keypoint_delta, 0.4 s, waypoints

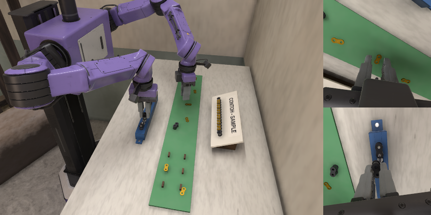R -64 565 677, 0 100 0, -100 0 10, 14. L 100 578 815, 0 100 0, -15 0 99, 22. Base. Camera 643, 0 62 78, 100 0 0

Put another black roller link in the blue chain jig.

R495506508493501499504500502 L517521508511500500493500499
